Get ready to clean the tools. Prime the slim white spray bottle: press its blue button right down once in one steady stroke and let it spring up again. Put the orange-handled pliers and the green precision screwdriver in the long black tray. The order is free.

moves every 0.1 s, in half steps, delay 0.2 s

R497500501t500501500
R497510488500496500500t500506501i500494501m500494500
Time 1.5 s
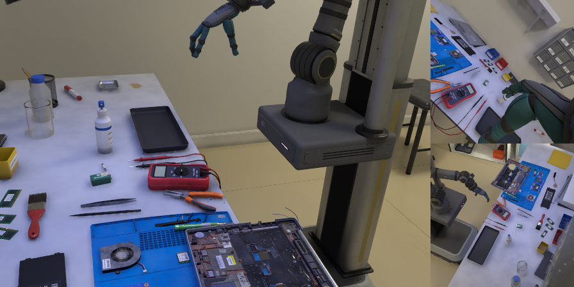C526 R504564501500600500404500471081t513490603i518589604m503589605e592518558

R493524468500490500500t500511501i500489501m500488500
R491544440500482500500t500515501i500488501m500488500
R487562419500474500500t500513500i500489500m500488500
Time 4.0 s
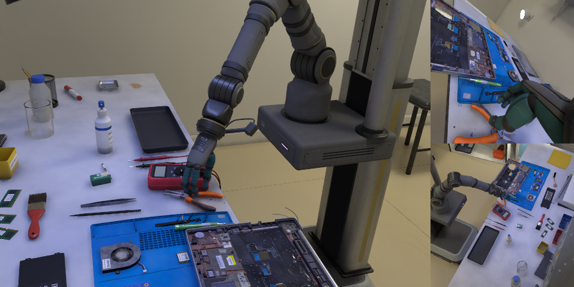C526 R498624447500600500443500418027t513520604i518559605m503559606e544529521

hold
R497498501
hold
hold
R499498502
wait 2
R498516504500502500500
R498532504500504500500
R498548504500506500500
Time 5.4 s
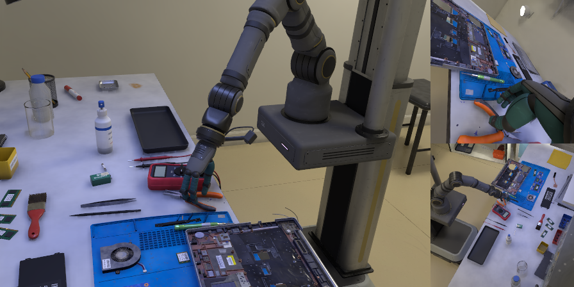C526 R498631447500600500441500419027t513520604i518559605m503559606e544531517

hold
hold
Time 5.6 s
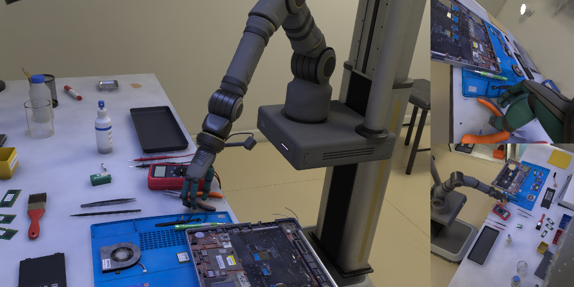C526 R498634447500600500441500419027t513520604i518559605m503559606e544532516

hold
Rt500505500i500495500m500495500
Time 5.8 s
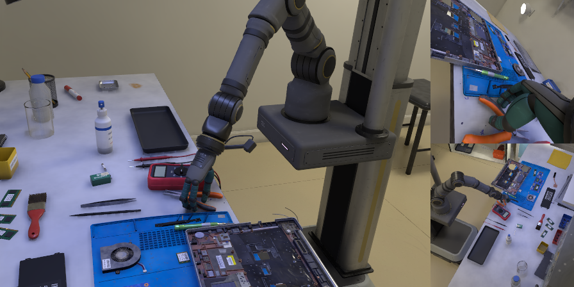C526 R498634447500600500441500419026t513520604i518559605m503559605e544532516

hold
Ri500495500m500495500
Rt500504500i500494500m500494500
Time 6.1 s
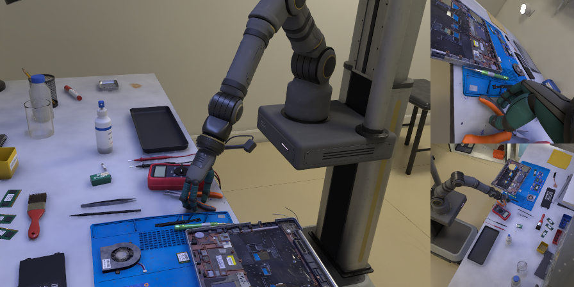C526 R498634447500600500441500419021t513523604i518556606m503556605e544532516

Rt500504500i500494500m500495500
Ri500493500m500494500
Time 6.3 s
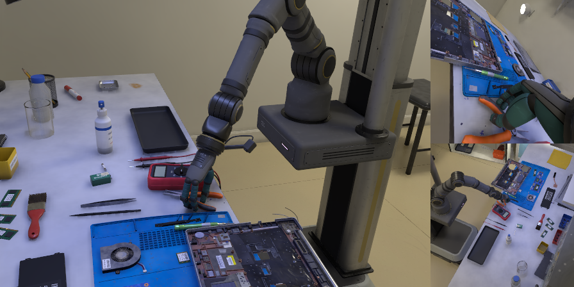C526 R498634447500600500441499419017t513525604i518555606m504553606e544532516

Rt500504500i500492499m500494500
Rt500502500i500492499m500499499
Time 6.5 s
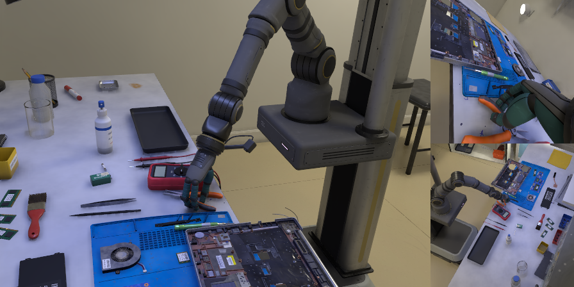C526 R497634447500600500441499419012t513527604i518552606m503550606e544532516

Rt500499500i500493499m500500499
Rt501508498i499494498m500496499
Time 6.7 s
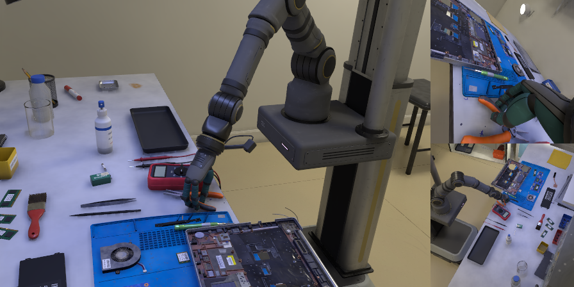C526 R497634447500600500441499419010t513527605i518549606m503549606e544532516

Rt501517494i499490495m500493497
Rt502523491i499487494m500492497
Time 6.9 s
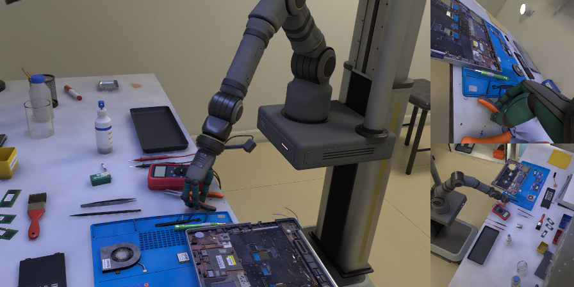C526 R497634447500600500441499419010t513526605i518548606m503549605e544532516

R501502503
R501492503
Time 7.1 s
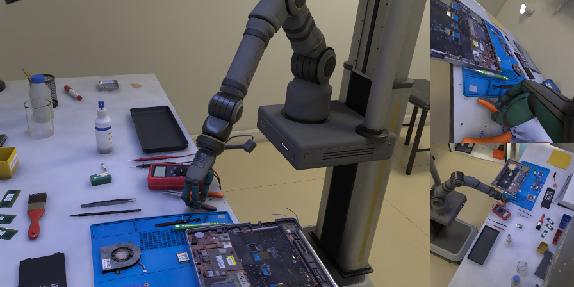C526 R498634447500600500441500419007t513528604i518547605m503548605e544532516

R501480503
R499460502t502520492m501492496
R499446502
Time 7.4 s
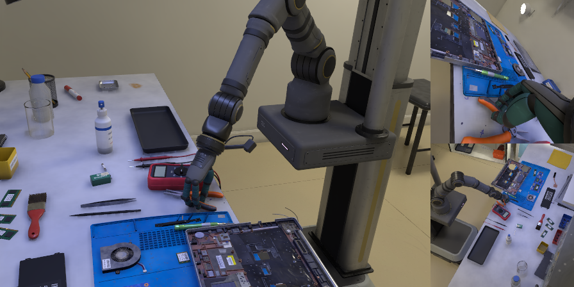C526 R498634447500600500441500419007t513528604i519547606m503548605e544532516

R497438501
R499442502
